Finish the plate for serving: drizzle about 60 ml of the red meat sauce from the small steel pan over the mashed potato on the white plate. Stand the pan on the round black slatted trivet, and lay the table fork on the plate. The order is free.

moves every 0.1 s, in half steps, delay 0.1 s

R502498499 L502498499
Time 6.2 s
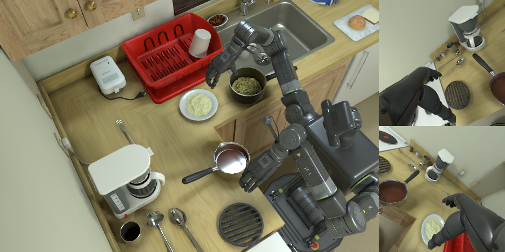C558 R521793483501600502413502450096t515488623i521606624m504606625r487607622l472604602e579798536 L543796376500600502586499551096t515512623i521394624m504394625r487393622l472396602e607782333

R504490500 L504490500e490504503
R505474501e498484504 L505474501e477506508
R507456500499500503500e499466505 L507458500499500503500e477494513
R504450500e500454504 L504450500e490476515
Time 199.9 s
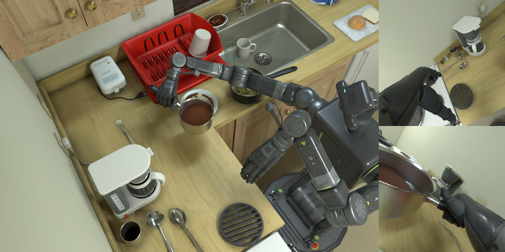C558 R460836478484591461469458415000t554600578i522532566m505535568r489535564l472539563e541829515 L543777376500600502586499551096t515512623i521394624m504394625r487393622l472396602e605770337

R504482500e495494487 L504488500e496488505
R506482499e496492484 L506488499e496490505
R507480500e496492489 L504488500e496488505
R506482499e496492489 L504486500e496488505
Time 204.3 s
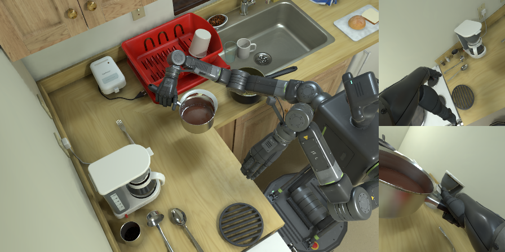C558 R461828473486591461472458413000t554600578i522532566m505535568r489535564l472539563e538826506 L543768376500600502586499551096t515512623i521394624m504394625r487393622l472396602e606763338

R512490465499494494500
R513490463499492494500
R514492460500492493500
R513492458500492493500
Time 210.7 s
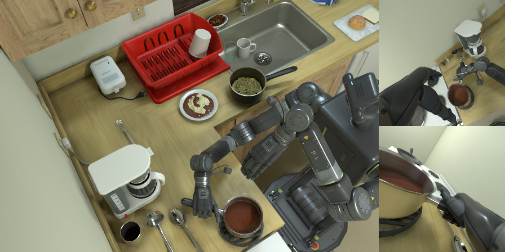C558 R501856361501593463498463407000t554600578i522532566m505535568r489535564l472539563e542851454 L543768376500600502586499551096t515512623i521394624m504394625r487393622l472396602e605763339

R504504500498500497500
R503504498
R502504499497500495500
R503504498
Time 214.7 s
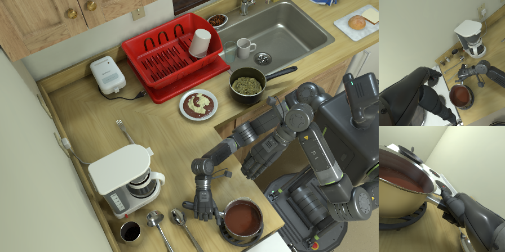C558 R501863360500592460499460408000t554600578i522532566m505535568r489535564l472539563e545855455 L543768376500600502586499551096t515512623i521394624m504394625r487393622l472396602e605763339

hold
hold
hold
hold
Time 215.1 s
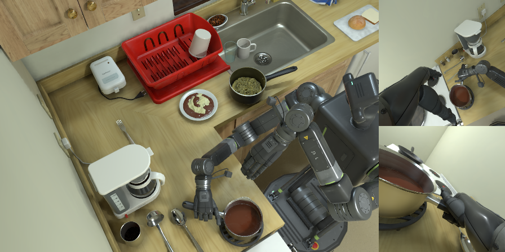C558 R501863360500592460499460408000t554600578i522532566m505535568r489535564l472539563e545855455 L543768376500600502586499551096t515512623i521394624m504394625r487393622l472396602e605763339

hold
hold
R503496501
hold
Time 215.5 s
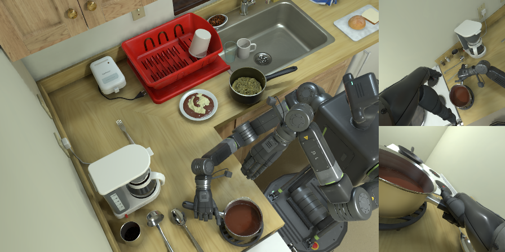C558 R501863360500592460499460408000t554600578i522532566m505535568r489535564l472539563e545855455 L543768376500600502586499551096t515512623i521394624m504394625r487393622l472396602e605763339

R503502501501500502500i500500494m500501495r500501496
Rt503499500i500503499m500503499r500504498l500501499
Rt507497501i500511505m500508503r500506503l499504499
Ri500514508m500513509r499512507l499506500
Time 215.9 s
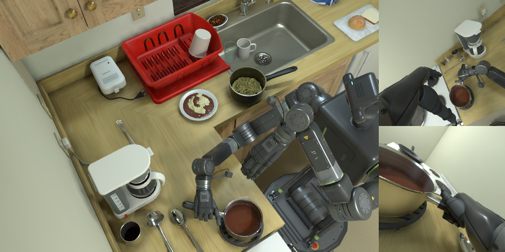C558 R501863360498592461500461408000t555600578i522533565m505536568r489536564l472539563e545855455 L543768376500600502586499551096t515512623i521394624m504394625r487393622l472396602e605763339

Rt506497501i501515507m500512506r499510507
Rt505497501i501513503m500509503r499508504l499505498
Rt505497502i501512502m500509503r500505503l499505500
Rt505496502i501512499m500508503r500505503
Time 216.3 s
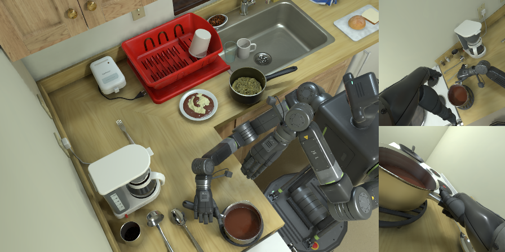C558 R501863360499592461500461408000t560598578i522545576m505548576r488546572l471544564e545855455 L543768376500600502586499551096t515512623i521394624m504394625r487393622l472396602e605763339

Rt506496503i501511500m500509506r500506506l500505502
Rt506495503i500511499m500507506r500502504l500504502
Ri500509500m500505508r500502507l500504503
Rt504496502i500508500m500500504l499504504
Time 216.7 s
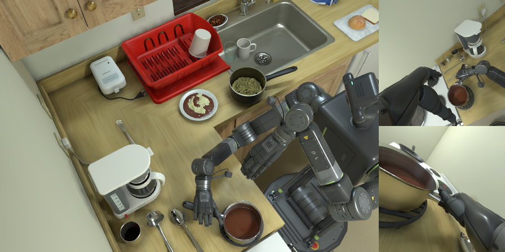C558 R501863360499592461500461408000t565596579i522557581m505559583r488552578l471549567e545855455 L543768376500600502586499551096t515512623i521394624m504394625r487393622l472396602e605763339

R504498500t504496502i501506502m500499506r500502507l499504507
Ri501504502m500499506r500503506l499504506
Ri501502502l500500504
Rt503498500i501502502l501498502
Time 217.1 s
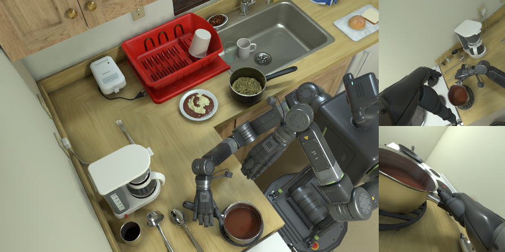C558 R501863360499592461499461408000t565594582i523564584m505559591r488554586l470554574e545855455 L543768376500600502586499551096t515512623i521394624m504394625r487393622l472396602e605763339

Rt503499499i499499508m500504505r500504505l501499504
Ri499497507
Rr500503504l500501503
Rt503499498
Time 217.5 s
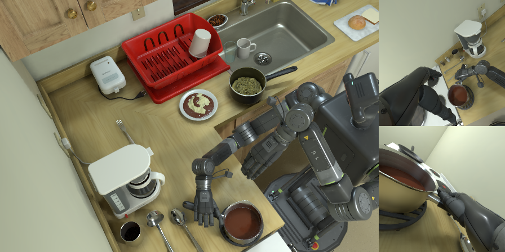C558 R501863360499592461499461408000t565594581i523563592m505562596r488558591l471553578e545855455 L543768376500600502586499551096t515512623i521394624m504394625r487393622l472396602e605763339

Rt503500498i500503505m500506506r500505506l499504505
Ri500504505m500506506r500505506
hold
Rt503500498r500502501
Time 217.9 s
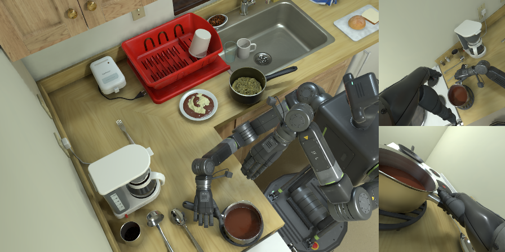C558 R501863360499592461499461408000t564595581i523565596m505568602r488563597l470556583e545855455 L543768376500600502586499551096t515512623i521394624m504394625r487393622l472396602e605763339

Ri500507505m500507505r500507504l499505504
Rm500507505l499506504
hold
Rl500502501
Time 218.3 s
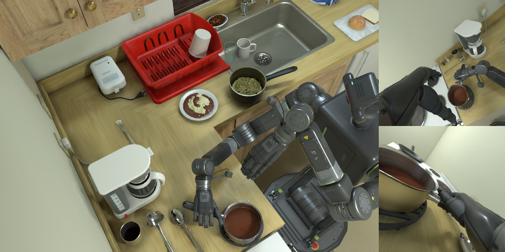C558 R501863360499592461499461408000t564596580i523572601m505574607r488569601l469561587e545855455 L543768376500600502586499551096t515512623i521394624m504394625r487393622l472396602e605763339

Ri500507503m500508503r499508504l500506503
Rt504499498i500508503m500509504r499508504
Rl499505503
hold
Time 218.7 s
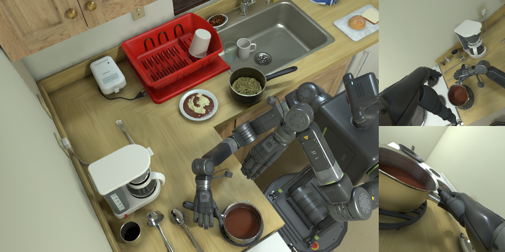C558 R501863360499592461499461408000t564596580i523578604m505581610r487576605l469567590e545855455 L543768376500600502586499551096t515512623i521394624m504394625r487393622l472396602e605763339

hold
R504500500497500499500
hold
Rt503500498
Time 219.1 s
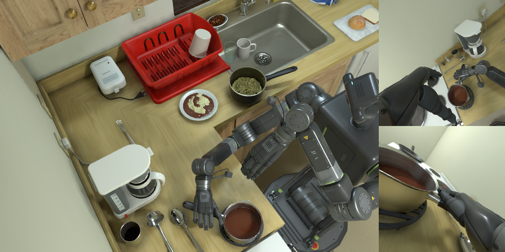C558 R501863360499592461499461408000t564595580i523581604m505584611r487578605l468568591e545855455 L543768376500600502586499551096t515512623i521394624m504394625r487393622l472396602e605763339

hold
hold
R502498499
hold
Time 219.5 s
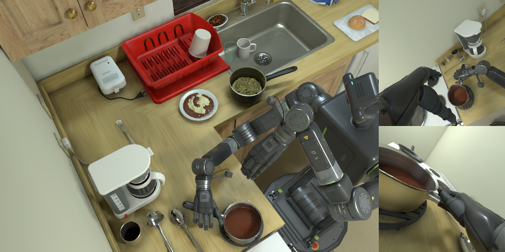C558 R501863360499592461499461408000t564596580i523581604m505584611r487578605l468568591e545855455 L543768376500600502586499551096t515512623i521394624m504394625r487393622l472396602e605763339

R500492496
R497486495
R493482492
R492484493t499500501
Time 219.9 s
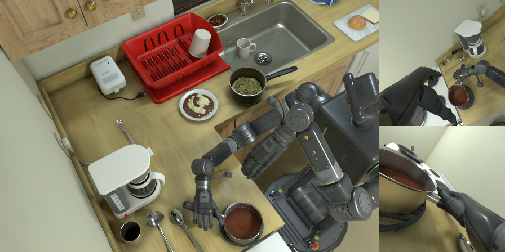C558 R501862359499592461499461408000t567596578i523581604m505584611r487578605l468568591e544854453 L544768376500600502586499551096t515512623i521394624m504394625r487393622l472396602e605763339

R495480491t498500502
R499476491t497500502
R503472494
R503474498t499500500
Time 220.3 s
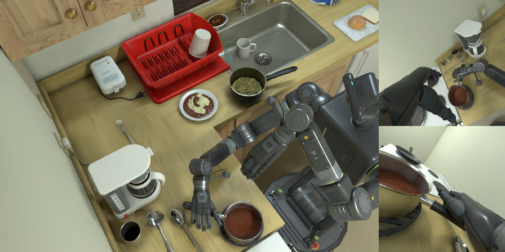C558 R499858358500592460499460408000t565596580i523581604m505584611r487578605l468568591e543851452 L543768376500600502586499551096t515512623i521394624m504394625r487393622l472396602e605763339

R502474499
R502472499
R502472499
R503472501
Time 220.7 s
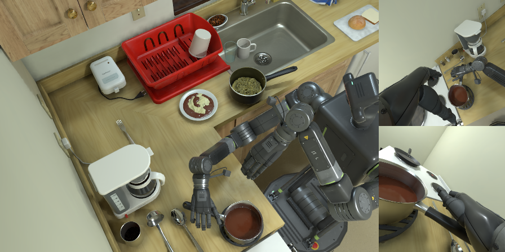C558 R499853357500592460499460408000t564595580i523581604m505584611r487578605l468568591e541849451 L543768376500600502586499551096t515512623i521394624m504394625r487393622l472396602e605763339

R503474501
R502474499
R502474499
R502474499
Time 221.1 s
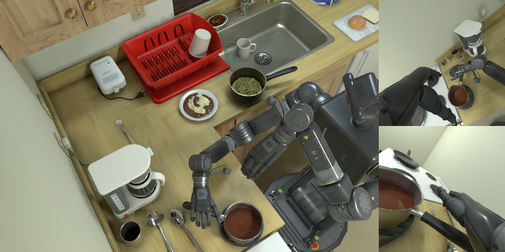C558 R499848357499592460499460408000t564595580i523581604m505584611r487578605l468568591e540847450 L543768376500600502586499551096t515512623i521394624m504394625r487393622l472396602e605763339

R502478499
R502480499
R503484501
R504486500
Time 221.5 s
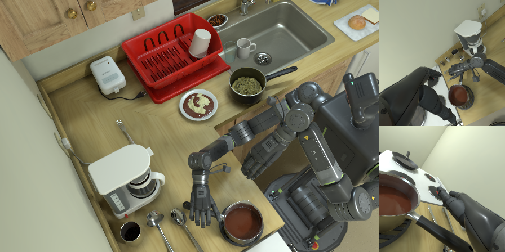C558 R499844357500592460499460408000t564595580i523581604m505584611r487578605l468568591e539845450 L543768376500600502586499551096t515512623i521394624m504394625r487393622l472396602e605763339

R503490501
R503492501
hold
hold
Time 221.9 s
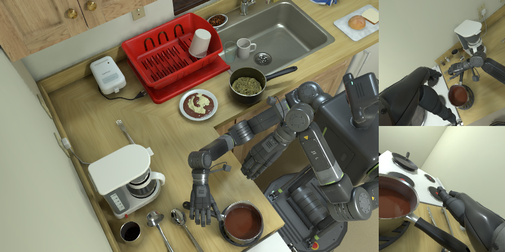C558 R499843358500592460499460408000t564595580i523581604m505584611r487578605l468568591e539844450 L543768376500600502586499551096t515512623i521394624m504394625r487393622l472396602e605763339

hold
hold
R503494501501502502500
R505492504503504501500
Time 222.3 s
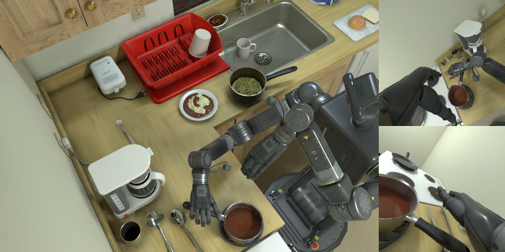C558 R499842358500592460499460408000t564595580i523581604m505584611r487578605l468568591e539844450 L543768376500600502586499551096t515512623i521394624m504394625r487393622l472396602e605763339

R504490507503504501500
R504488511503504501500
R503486514504506502500
R505484518505508504500
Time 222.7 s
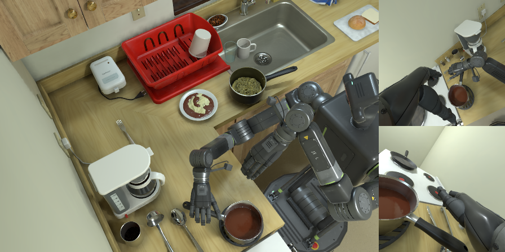C558 R499841359498592462497462408000t564595580i523581604m505584611r487578605l468568591e539844451 L543768376500600502586499551096t515512623i521394624m504394625r487393622l472396602e605763339

R505482518505510504500
R505480520505512504500
R504480523505512504500
R503478529506512503500
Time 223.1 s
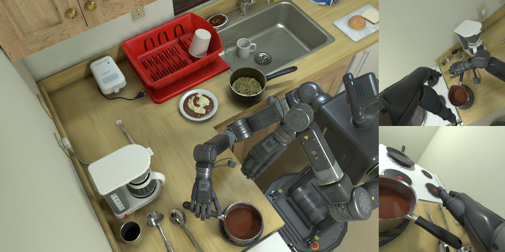C558 R500837363492594466490465407000t564595580i523581604m505584611r487578605l468568591e538844455 L543768376500600502586499551096t515512623i521394624m504394625r487393622l472396602e605763339

R501478534506512503500
R499476542507514505500
R499478547507514505500
R494478554509516504500
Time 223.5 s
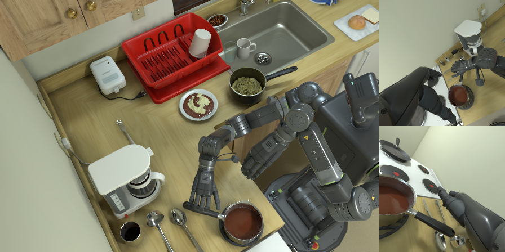C558 R499833371486595471483469407000t564595580i523581604m505584611r487578605l468568591e536843461 L543768376500600502586499551096t515512623i521394624m504394625r487393622l472396602e605763339

R488482560509516504500
R483482567510516506500
R479484572508518507500
R473488578508518507500
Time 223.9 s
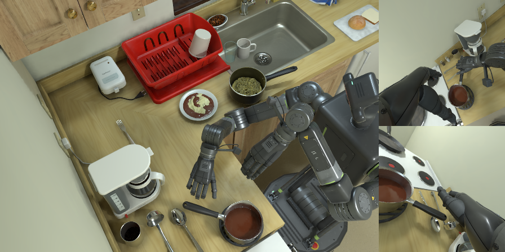C558 R496830384480596479473474407000t564595580i523581604m505584611r487578605l468568591e535841469 L543768376500600502586499551096t515512623i521394624m504394625r487393622l472396602e605763339

R470494580510518506500
R464496585510518506500
R458498588510518506500
R451500588511520507500
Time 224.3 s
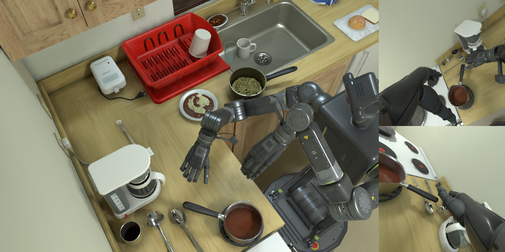C558 R489829401474596488462478410000t564595580i523581604m505584611r487578605l468568591e535840481 L543768376500600502586499551096t515512623i521394624m504394625r487393622l472396602e605763339

R446498586511520507500
R444500583510520506500
R440500580510518506500
R434498577511518507500
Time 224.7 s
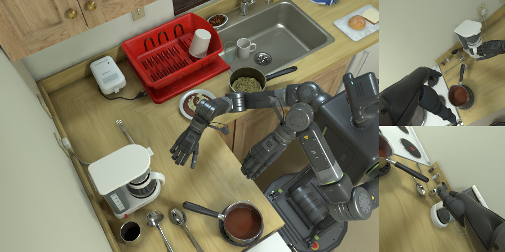C558 R478830417470595497452482414000t564595580i523581604m505584611r487578605l468568591e535838488 L543768376500600502586499551096t515512623i521394624m504394625r487393622l472396602e605763339

R428496576511520507500
R430498570510520506500
R431502565510518506500
R433502559509518508500
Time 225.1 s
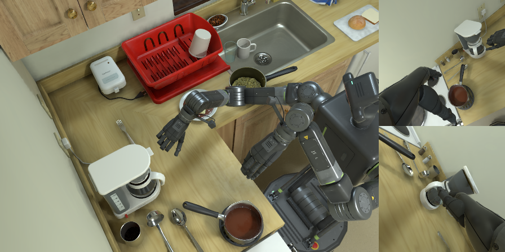C558 R462830435466594510440487421000t564595580i523581604m505584611r487578605l468568591e535833493 L543768376500600502586499551096t515512623i521394624m504394625r487393622l472396602e606763338

R433506557509518508500
R435506551508518507500
R440506544508516507500
R443504537508516507500
